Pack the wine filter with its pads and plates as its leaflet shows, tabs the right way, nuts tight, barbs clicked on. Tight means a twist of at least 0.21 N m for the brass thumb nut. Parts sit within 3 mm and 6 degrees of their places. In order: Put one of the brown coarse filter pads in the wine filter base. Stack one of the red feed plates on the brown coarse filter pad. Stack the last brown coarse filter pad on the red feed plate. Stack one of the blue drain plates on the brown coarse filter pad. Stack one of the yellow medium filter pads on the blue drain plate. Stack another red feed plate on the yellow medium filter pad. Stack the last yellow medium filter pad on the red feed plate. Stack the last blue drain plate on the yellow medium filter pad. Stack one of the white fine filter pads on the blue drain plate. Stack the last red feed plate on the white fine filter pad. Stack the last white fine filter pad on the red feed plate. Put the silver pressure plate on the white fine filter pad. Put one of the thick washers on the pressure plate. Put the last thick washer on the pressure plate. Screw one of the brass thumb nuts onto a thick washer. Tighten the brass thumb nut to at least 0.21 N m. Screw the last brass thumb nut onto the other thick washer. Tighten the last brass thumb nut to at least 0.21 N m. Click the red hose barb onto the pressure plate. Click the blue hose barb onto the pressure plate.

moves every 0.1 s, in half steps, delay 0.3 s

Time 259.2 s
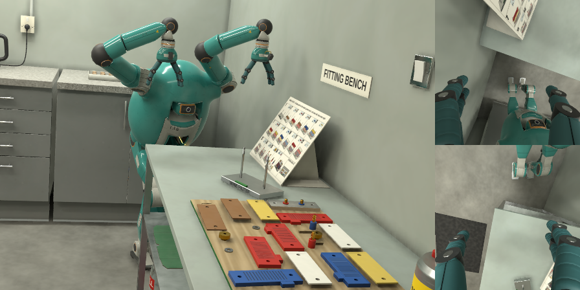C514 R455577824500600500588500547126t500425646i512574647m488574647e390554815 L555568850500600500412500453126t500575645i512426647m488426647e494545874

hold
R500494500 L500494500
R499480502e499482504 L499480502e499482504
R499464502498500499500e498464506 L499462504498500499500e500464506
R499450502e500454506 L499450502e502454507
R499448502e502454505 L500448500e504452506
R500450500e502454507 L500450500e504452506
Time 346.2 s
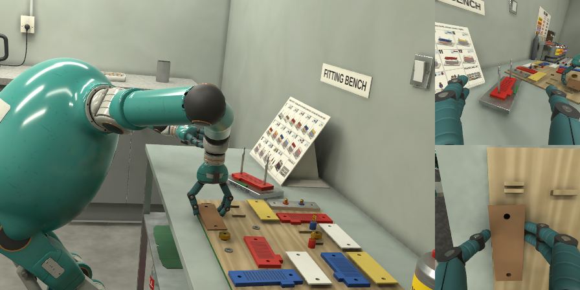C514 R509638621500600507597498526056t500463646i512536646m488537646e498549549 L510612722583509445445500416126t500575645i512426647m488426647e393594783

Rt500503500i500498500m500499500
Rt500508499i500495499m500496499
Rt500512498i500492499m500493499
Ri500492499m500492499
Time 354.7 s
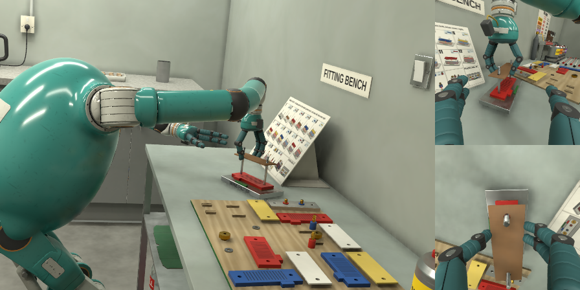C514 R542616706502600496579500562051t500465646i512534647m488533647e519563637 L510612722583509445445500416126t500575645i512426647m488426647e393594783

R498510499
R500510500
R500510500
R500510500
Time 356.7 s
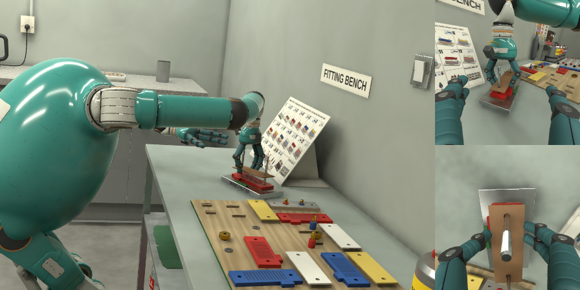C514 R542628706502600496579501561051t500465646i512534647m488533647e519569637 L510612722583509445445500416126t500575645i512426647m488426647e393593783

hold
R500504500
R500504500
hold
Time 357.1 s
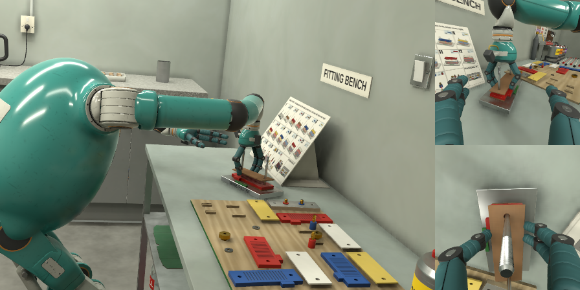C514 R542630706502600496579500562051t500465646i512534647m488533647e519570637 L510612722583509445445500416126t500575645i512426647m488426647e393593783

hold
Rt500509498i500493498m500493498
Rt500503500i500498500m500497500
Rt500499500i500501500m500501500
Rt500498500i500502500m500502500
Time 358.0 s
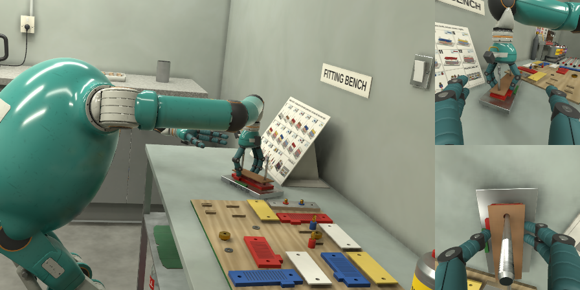C514 R542631706502600496579501562054t500463646i512535647m488535647e519570637 L510612722583509445445500416126t500575645i512426647m488426647e393593783

hold
Ri500500499
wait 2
R500484500i500501500m500501500
R501466498t500499500i500502500m500502500
R501446498
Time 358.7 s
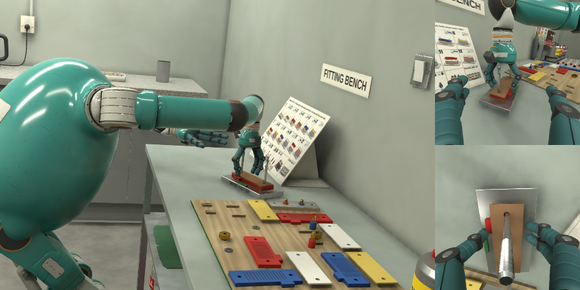C514 R542631706502600496579500562063t500459646i512539647m488539647e519570637 L510612722583509445445500416126t500575645i512426647m488426647e393593783

R500434500t500498500i500502500m500502500e499460502
R500424500
R501422498
R502432490i500501500m500501500
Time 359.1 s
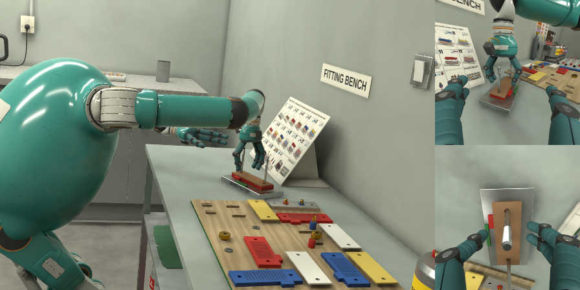C514 R542624706502600496579500561065t500459646i512540646m488540647e519567636 L510612722583509445445500416126t500575645i512426647m488426647e393593783

R502442479500496500500
R500464457500492500500
R499484435500488500500
R500500423501484503500
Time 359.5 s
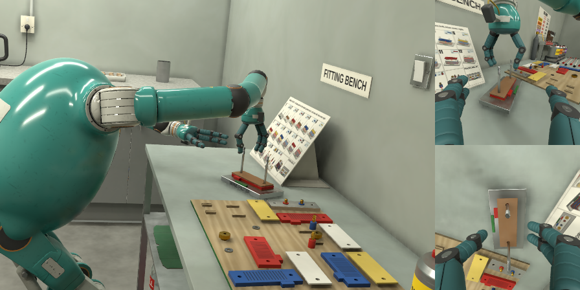C514 R542608705502600497579500562067t500457646i512542646m488541647e519559636 L510612722583508445445500416126t500575645i512426647m488426647e393594783

R499502420501484503500e516498414
R499502418501486503500
R498500416501484503500
R499502420501484503500
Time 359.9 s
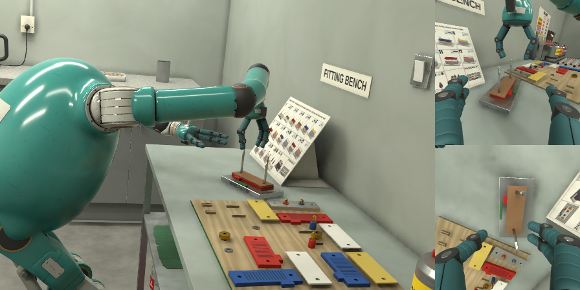C514 R542603693503600498573500568067t500457646i512542646m488542647e523557623 L510612722583508445445500416126t500575645i512426647m488426647e393593783

R500502423501486503500
R498504422501486503500
R499504420501484503500
R499510418499484502500
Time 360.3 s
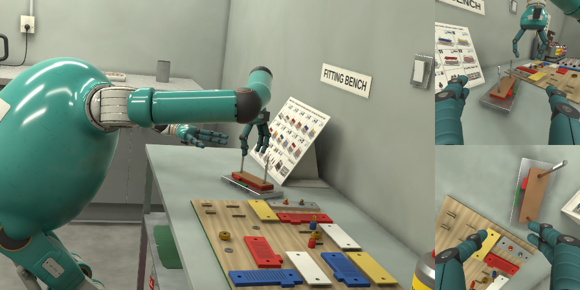C514 R542604675502600499565499576067t500457646i512542646m488542647e524557604 L510612722583509445445500416126t500575645i512426647m488426647e393593782

R499516418499486502500e480492424
R499518420499486502500
R501516421500484500500
R502516422500484500500
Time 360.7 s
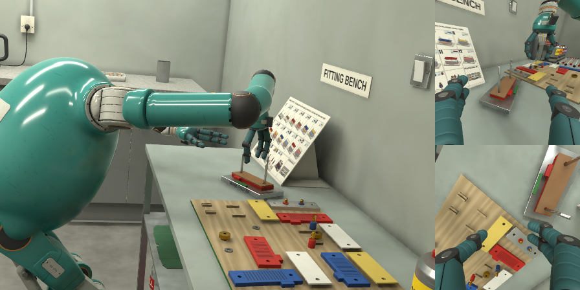C514 R541605658501600500555499583067t500457646i512542646m488542647e522557586 L510612722583509445445500416126t500575645i512426647m488426647e393593782

R502516422500486500500
R501516421497486501500
R499514420497486501500
R498514422500486500500
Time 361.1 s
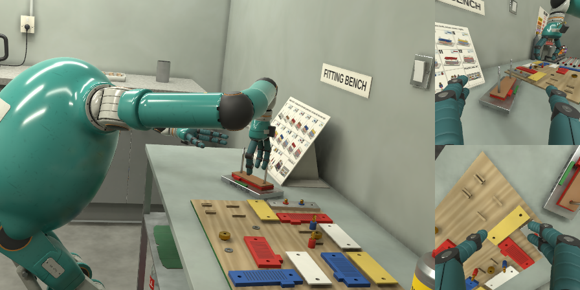C514 R541609641501600500546499589067t500457646i512542646m488542647e515555570 L510612722583509445445500416126t500575645i512426647m488426647e393593782

R498514422500484500500
R498514422500484500500
R499514425500486500500
R499514425500486500500
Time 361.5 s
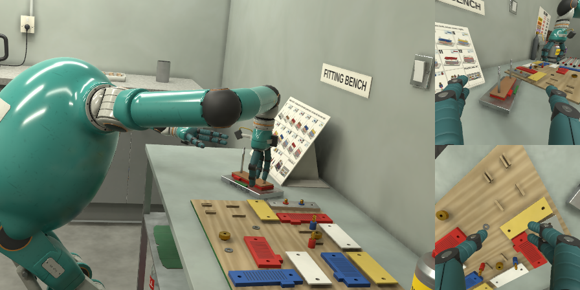C514 R541612623501600500536500593067t500457646i512542646m488542647e506551557 L510612722583509445445500416126t500575645i512426647m488426647e393593782

R499514425500486500500
R498516422499486502500
R499516420499484502500e456482475
R499516420500484500500
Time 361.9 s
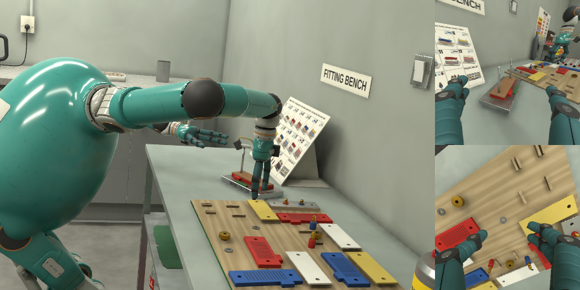C514 R541615607501600500525500597067t500457646i512542646m488542647e496545548 L510612722583508445445500416126t500575645i512426647m488426647e393593782

R497516424500486500500
R498516422498486499500
R499516420498484499500
R499514418500484500500
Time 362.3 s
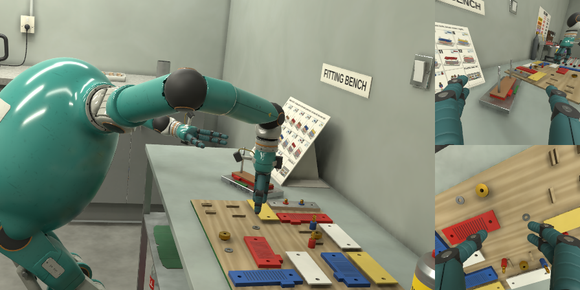C514 R541618590500600500514500599067t500457646i512542646m488542647e486541543 L510612722583509445445500416126t500575645i512426647m488426647e393593782

R501514419500486500500t500501500i500499500m500499500
R501514421500486500500
R501514421498484499500
R501514421498484499500
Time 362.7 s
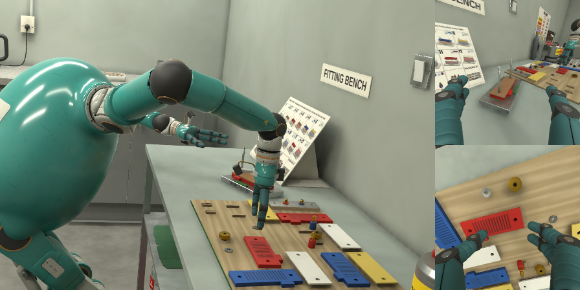C514 R541622573500600500502500600067t500457646i512542646m488542647e479537540 L510612722583509445445500416126t500575645i512426647m488426647e393593782

R501516421500486500500
R500516423500486500500e490508492
R500514423500484500500
R500512427500486500500
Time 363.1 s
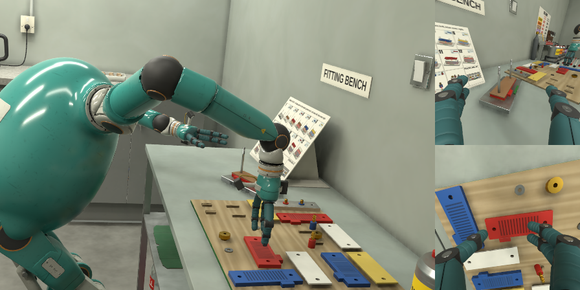C514 R541625555500600500491500600066t500458646i512541646m488541647e475536539 L510612722583509445445500416126t500575645i512426647m488426647e393593782

R501512436498488499500
R501510453498490499500
R500506466500494500500
R498502482500496500500
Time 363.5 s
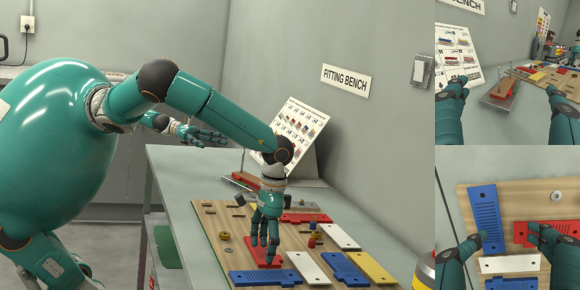C514 R541628539500600501480499598066t500458646i512541646m488541647e473537537 L510612722583509445445500416126t500575645i512426647m488426647e393593782

hold
hold
hold
hold
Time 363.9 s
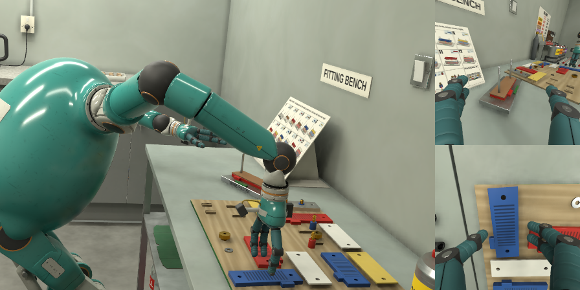C514 R541630531500600500475500597066t500458646i512541646m488541647e474538537 L510612722583509445445500416126t500575645i512426647m488426647e393593783

R501502498
R499506497
R499510497t500502500i500498500m500498500
R500512496t500506500i500495500m500495500
R501512496t500502500i500498500m500498500
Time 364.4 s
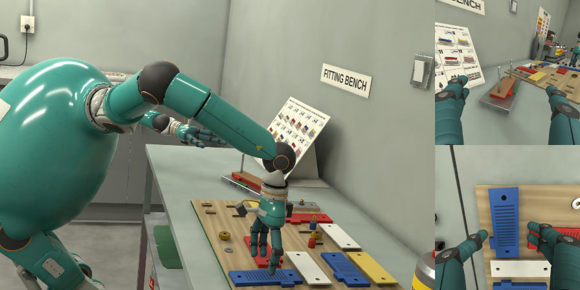C514 R541630531500600500475500597066t500458646i512541646m488541647e474538537 L510612722583509445445500416126t500575645i512426647m488426647e393593782

R501510498t500499500i500501500m500501500
R499510497i500501500m500501500
R499510497i500501500m500501500
R498512499
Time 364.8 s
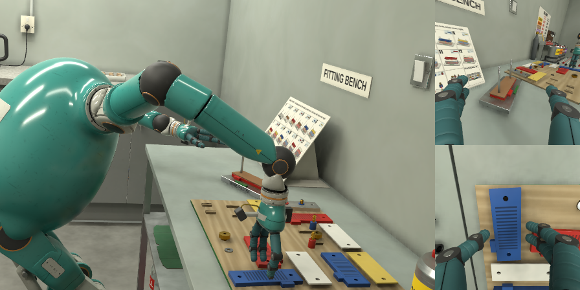C514 R541632530500600500475500597060t500461646i512538647m488538647e475539537 L510612722583509445445500416126t500575645i512426647m488426647e393593782

R500512500
R500510500
R500510500
R500510500
